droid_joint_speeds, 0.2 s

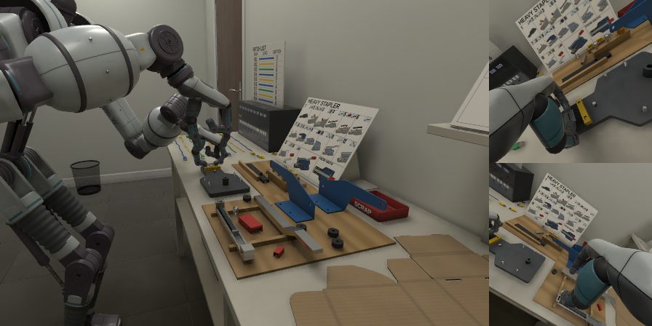R joints 27 72 0 133 61 -71 30, 559 -361 203, 0 0 -100, 98 22 0, 28, tips 22 25 153, 22 92 155, 9 54 93. L joints 45 17 -49 124 -6 -107 60, 564 -9 24, 0 0 -100, -97 -23 0, 12, tips 24 -34 133, 26 -79 136, 9 -56 78. Torso joints 467. Camera 534 -1143 385, 14 95 -30, 99 -14 0

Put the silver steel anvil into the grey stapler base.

[0.00, 0.00, 0.00, 0.00, 0.00, 0.00, 0.00, 0.77, 0.000, 0.000, 0.000, 0.000, 0.000, 0.000, 0.000, 0.000, 0.000, 0.00, 0.00, 0.00, 0.00, 0.00, 0.00, 0.00, 1.00, 0.000, 0.000, 0.000, 0.000, 0.000, 0.000, 0.000, 0.000, 0.000, 0.000]
